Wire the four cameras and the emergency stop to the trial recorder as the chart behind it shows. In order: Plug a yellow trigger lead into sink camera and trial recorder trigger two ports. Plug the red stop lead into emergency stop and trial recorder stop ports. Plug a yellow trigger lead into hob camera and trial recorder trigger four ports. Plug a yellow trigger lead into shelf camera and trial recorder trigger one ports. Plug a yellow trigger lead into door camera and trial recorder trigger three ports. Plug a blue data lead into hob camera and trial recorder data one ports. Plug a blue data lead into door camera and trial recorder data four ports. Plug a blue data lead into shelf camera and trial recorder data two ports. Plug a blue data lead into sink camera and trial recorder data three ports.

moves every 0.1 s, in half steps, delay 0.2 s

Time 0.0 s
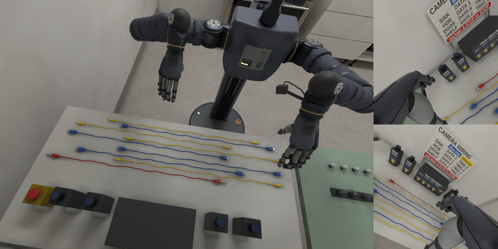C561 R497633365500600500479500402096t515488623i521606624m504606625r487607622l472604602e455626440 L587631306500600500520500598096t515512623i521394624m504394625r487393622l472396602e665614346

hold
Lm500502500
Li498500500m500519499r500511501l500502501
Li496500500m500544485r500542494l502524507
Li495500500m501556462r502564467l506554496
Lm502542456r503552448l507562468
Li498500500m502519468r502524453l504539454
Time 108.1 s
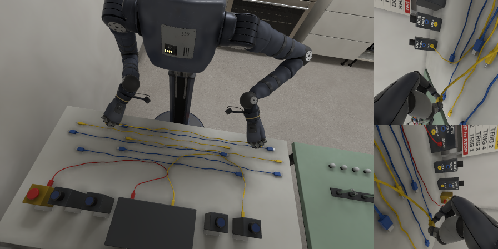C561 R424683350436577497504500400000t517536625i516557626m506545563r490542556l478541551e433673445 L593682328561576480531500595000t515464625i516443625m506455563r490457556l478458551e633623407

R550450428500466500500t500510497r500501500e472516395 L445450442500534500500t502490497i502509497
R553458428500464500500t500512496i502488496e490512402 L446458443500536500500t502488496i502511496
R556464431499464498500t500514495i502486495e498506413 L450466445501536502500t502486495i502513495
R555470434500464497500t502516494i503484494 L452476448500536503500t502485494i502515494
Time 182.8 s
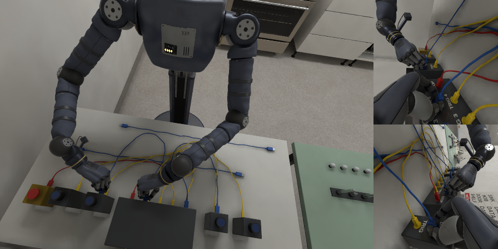C561 R428689280499577437600498497003t518535624i515561626m506546563r490543556l478542551e388646384 L473689273484577439597502476003t518465624i518439626m507455562r490457556l478458551e563656345

Rt499496500i499505500m500500501r500500501l500500501 Lt499506500i499496499m500500501r500501501l500500501
Rt498492500i500506499m500498504r500500503l500499504 Lt498507500i499495499m500501506r500502503l501502503
R501496504t497495500i499503499m500497505r500499504l500499503 L501496504t498505501m499500507r500503504l501503504
R499482516i500501499m500500505r500498507l501498505 L507482512i500499500m499500507r500501506l501501504
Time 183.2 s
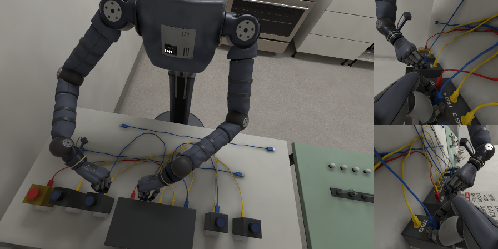C561 R428689279499577437600498496008t518532624i516565626m506545563r490543556l478542551e388646384 L473690272484577439597501477009t517469624i516434626m507455563r490457556l478458551e563656345

R496466528500502500500i500499500m500500503r500499504l500500503 L517468522500498500500i500501500m500500503r500501504l500500503
R488462540500514500500t499500501m500500502r500501503l500500503 L540462532500490500500i500502500m500500502l500500503e538516523
R481466550500526500500m500500502r500500502l500500502 L559462537500478500500m500500502r500500502
R478472550500532500500m500500502 L572472538500470500500m500500502r500500502
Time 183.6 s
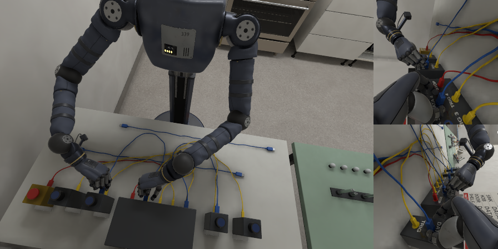C561 R427684283497577437600498494014t516527624i515568626m507544569r490541563l478540557e383644390 L476685276485577438598502478015t516474625i515431625m506456570r490460563l478460556e568658348

R476482547500534500500m500500502 L574482534499466498500m500500502r500500502l501500502
R475492542500536500500m500500502r500499501l501500501 L575492528500464497500m500500502r500500502
R474496538500538500500m500500502r500499501 L577496524502464499500m500500502
R473500536500538500500m500500502r500499501 L576500522500464500500
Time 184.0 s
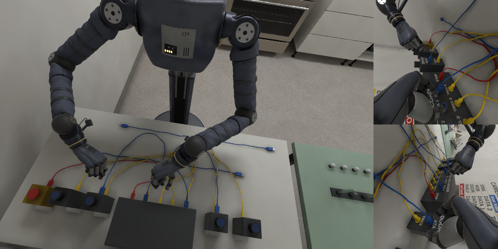C561 R421679294482577439595499470014t515527625i515568626m507543571r490541564l478540558e376640402 L492679284499577436600501500015t516474625i515432625m506456572r490460565l478461559e578663358

R471502535501536502500m500500502r500500501l500499501e509520544 L577502521499464498500
R471504535501536502500e515526542 L577506521500464497500
R473508534500538500500e517528538 L576508520502462499500e516518556
R472512532500538500500 L575510518500462500500e513518556
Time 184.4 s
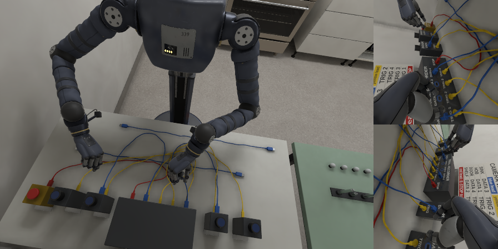C561 R415679302466577447584499445013t515527625i515568626m507543574r490540566l479539559e377643412 L509679289517577439596501527014t516474625i515432625m506456574r490460566l479461560e585666370

R471512530501538502500 L575512518499464498500e513514553
R471512530500538503500 L576514517500464497500
R472514529500538503500 L577516514500464497500
R471518528501538502500 L575518515500464497500
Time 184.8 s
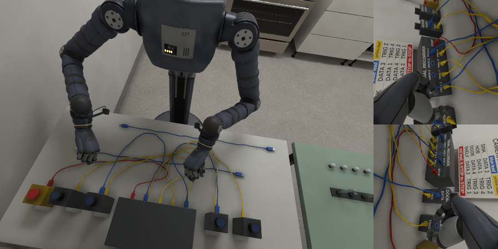C561 R409681309454578457567499426013t515527625i515568626m507543574r490540566l479539560e380647418 L524681293531577445587501550014t516474625i515432625m506456574r490460566l479461560e587669379

R471520528501538502500 L575518515499464498500
R471520528501536502500 L574520514499464498500
R471522528501536502500 L573522512502464499500
R472526526501538502500 L573526512502464499500
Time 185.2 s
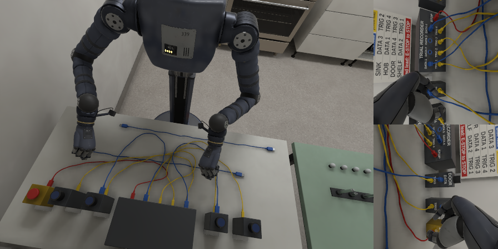C561 R401685316442577474541500409013t515527625i515568626m507543574r490540566l479539560e388656424 L544685297547577456568501574014t516474625i515432625m506456574r490460566l479461560e590670392

R471526525501538502500 L571528510499464498500
R471530525501536502500 L569530510499464498500
R472534522501536502500 L567534511500464497500
R475538520501536502500 L561538511502466499500
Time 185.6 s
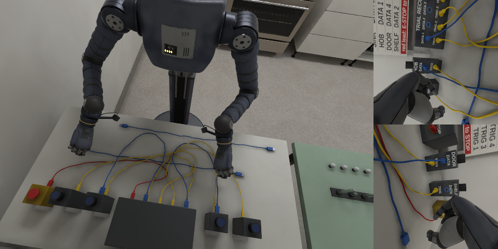C561 R395690322437577489517500401013t515527625i515568626m507543574r490540566l479539560e395661426 L558690300556577469548500588014t516474625i515432625m506456574r490460566l479461560e590671397

R478540517498532501500 L553540507500470500500
R484540512498520501500 L536540505499480498500
R491536507501508502500 L520536502
R495522504 L508522501
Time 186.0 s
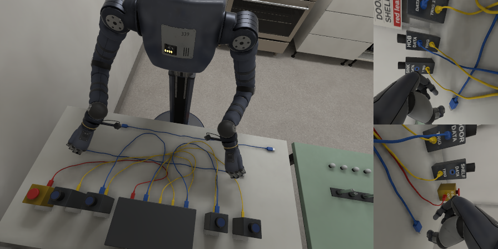C561 R388699328436577507489500401013t515527625i515568626m507543574r490540566l479539560e404667426 L573699303562577485523500597014t516474625i515432625m506456574r490460566l479461560e586672403

R500508503500500500500 L503506500500500500500
L500500500
hold
R499502498 L500502500
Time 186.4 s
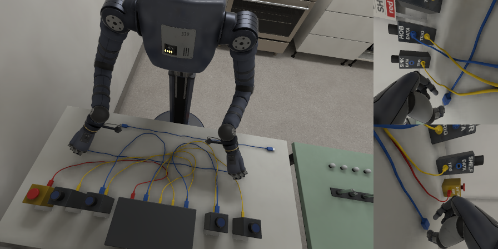C561 R388703329436577509487500401013t515527625i515568626m507543574r490540566l479539560e405668427 L575703303563576486521500598014t516474625i515432625m506456574r490460566l479461560e586672404

R499512498 L500512500500498500500
R500524497500502500500 L500524500
R502528499 L500528500500498500500
R502524499 L500526500
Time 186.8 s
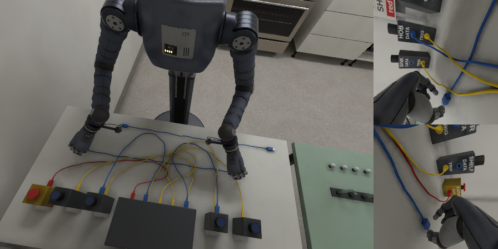C561 R387705328436577509487500401013t515527625i515568626m507543574r490540566l479539560e406668427 L575705303563576487520500598014t516474625i515432625m506456574r490460566l479461560e585673404

R501516502 L500514500
hold
Rt501499500
L500504500i500501500
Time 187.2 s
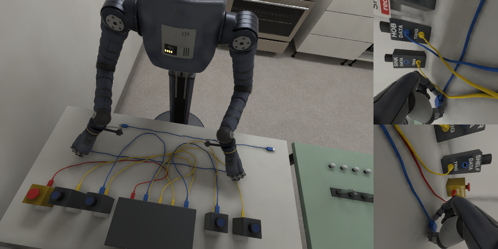C561 R388709328436576509486500401013t514527625i515567626m507543574r490540566l479539560e407669426 L575709303563576487520500598014t514473624i515432625m506456574r490460566l479461560e584673404

Rt501505500i500495500 Lt501496500i500503500
Lt501495500i500504500
Rt501506500i501494500 Lt501494500i500505500
Rt501506500i501492500 Lt501495500i500505500
Rt501506499i501492499 Lt501495500i501506500
Rt500506500i501490499 Lt501495500i501507500
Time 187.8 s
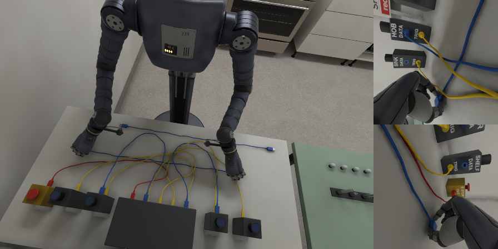C561 R388709328436576509486500401009t514531625i515566626m507543574r490540566l479539560e407669427 L575709303563576487520501598010t514470625i515434626m506456574r490460566l479461560e584673405

Rt500501499i501493498 Lt501495500i501507500
Rt501507498i502488497m500500499r500500499l500500499 Lt501498499i501504499
Rt502513495i503483494m500500497r500500497l501500497 Lt501491498i502512497m500500499r500500499l500500499
Rt502517494i503480493 Lt502484495i503518494m500500497r500500497l500500497
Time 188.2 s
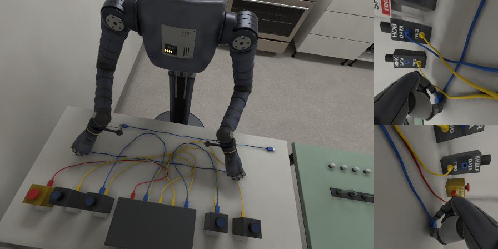C561 R388709328436576508486499401004t514534625i515563627m507543574r490540566l479539560e407669427 L575709303563576487520501598005t514466625i515436627m506456574r490460566l479461560e584673405

Rm500500497r500500497 Lt502481494i503521493l501500497
Rm500500497r500500497l501500497 Lm500500497r500500497
Rm500500497 Lm500500497r500500497l501499498
Rm500500497r500500497 Lm500500497l501500498
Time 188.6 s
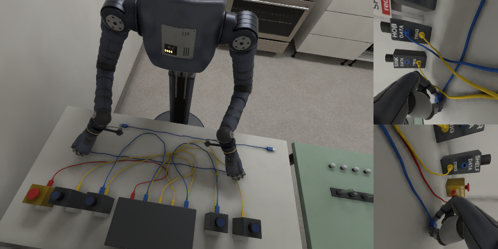C561 R388709328436576508486499401002t515535624i515562626m507544571r490540563l479539557e407669427 L575709303563576486520501598002t514464625i515438626m507456572r490460563l479461557e584673405

Rm500500497r500500497l500500498 Lm500500497r500500497l500500498
R500504503t502517494i504479492m500500497l500500498 L500502503t503481493i504522492m500500497r500499497l500500498
R500484503i504478492m500500497r499501497l500501498 L500484503t503480493m500500497l500500498
R500460503t502518494m500500497 L497458500t503480492i504523491m500500497r500499497l500499498
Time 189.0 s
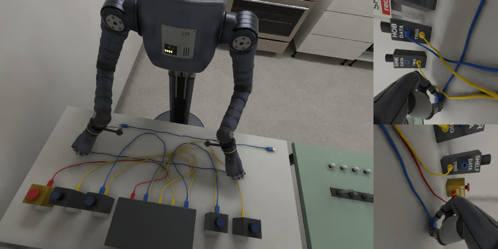C561 R388709328436576508486499401002t515535624i515562626m507544567r491540559l479539554e407669427 L575709303563576487520501598002t514464625i515438626m507456568r490460560l479460555e584673405

R500428497t502516495i503481494l500501499 L495428496t502485495i503517494m500500497l500499498
R502410496500496500500t501510497i501487496m500501498r500501499l500501499 L488412497500504500500t501490497i502512497m500500497r500499498
R505400494500490500500i501488496 L479406496500510500500m500499498l500499499
R505396491500484500500t502512496i501487495r500502499l500501499e458476479 L471404495502514499500t501488496i502513496r500498499l500499499e510494457
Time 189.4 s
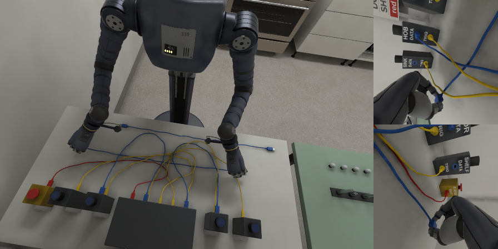C561 R388695328436577508487500401003t515534624i516561626m507544564r490541557l479540552e404667425 L573695302563576486521501598003t515465625i516438626m507456564r490459557l478459552e585673402

R509398488500478500500t502515495i502485495e452470477 L459406493502520499500t501486496i502516495
R511400484502472499500t502517494i503483494 L451410492500524500500t501484495i502518494
R511410481502468499500t502518494i503482494 L441416493501526502500t502482494i503519493
R511422479500464500500t502520493i503480493 L434424490501530502500t502480493i504520493
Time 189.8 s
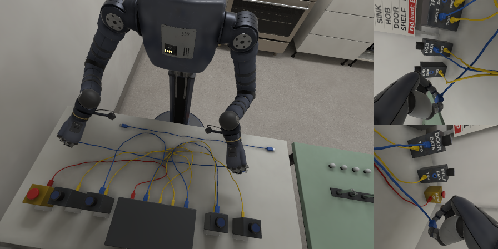C561 R390673325436577498504500400003t515534624i515561626m507545563r490542556l478541551e394661420 L565675301561576477535500594003t515465625i515438626m507455563r490457556l478458551e586672391

R513440477500464500500 L430434488500534500500t502479492i504522492
R512452476500464500500 L430444488500536500500
R512462476500464500500t502519493i504479492 L432456487500536500500
R510472477500464500500 L432468487500536500500
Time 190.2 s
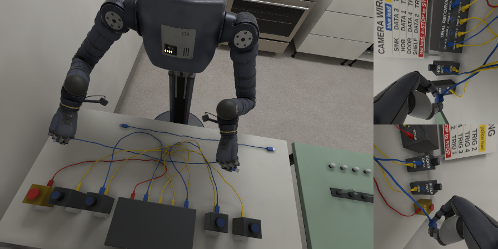C561 R393659319438576481530501405003t515535624i515561626m507545563r490543556l478541551e386654417 L550660298553576463557500582003t515464625i517439627m507455563r490457556l478458551e583670378

R510482477499464498500 L433478486501536502500
R509488475499462498500 L438484485501536502500
R508494474499462498500 L441490485501536502500
R506500475500464500500 L442498484500534500500
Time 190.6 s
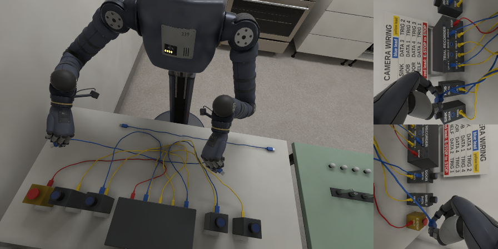C561 R396654314445576467552501415003t515535624i517561626m507545563r490543556l478541551e381649416 L536655295543576452575500566003t515464625i516438627m507455563r490457556l478458551e580668371

R507508477502464499500 L444504483498536501500
R506512475500464497500 L447510483500536503500
R504516476499464498500 L452514484501536502500
R504522476500464500500 L454520483500536500500t504479492
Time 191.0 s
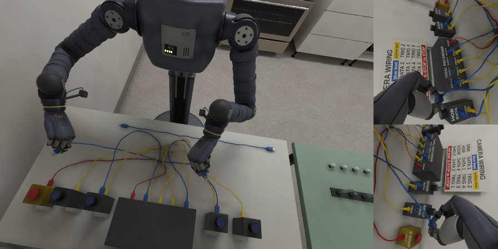C561 R398655308458577452576501435003t515535624i517561626m507545563r490543556l478541551e376642416 L522655290527576441591500541003t514464625i516438627m507455563r490457556l478458551e579666364

R503528475500464500500e499498486 L455528482498536501500
R502534473499464498500t503517494i502481493 L458534482500536503500
R503542475499464498500t502515495i501483494 L462542481501536502500
R502548476500464500500t502510497i500488496l500501500 L464550480500536500500
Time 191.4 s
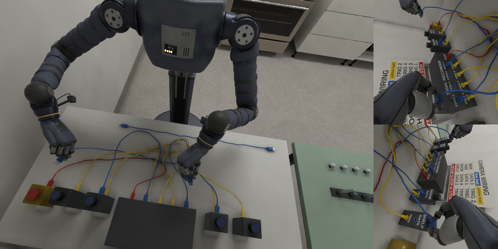C561 R399660303470577443589501455003t515535624i517561626m507545563r490543556l478541551e375640414 L512660286512576436598500518003t515464625i516438627m507455563r490457556l478458551e580664362

R499562473500464500500t502509498i501490497 L467562477500534500500e499498496
R500574470500466500500t501509497 L470574475501532502500
R501582472500478500500 L475582474501520502500
R501580472 L483580475
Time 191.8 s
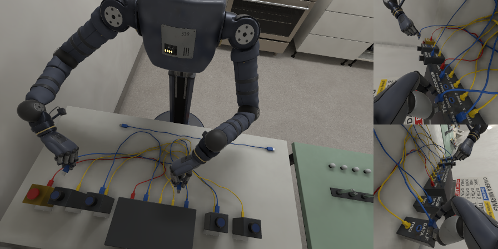C561 R400672297487577437598500480004t516534625i515561626m507545563r490543556l478542551e377643407 L504672282495577436600499492003t515464625i516438627m507455563r490457556l478458551e580663360

R500564477 L491564482
R498544484t501512496i502488496 L495544486498500501500
R497522492t501514496i502486496 L499522493t503482494i502520493
Rt500510497i501490497 Lt503488496i501514495
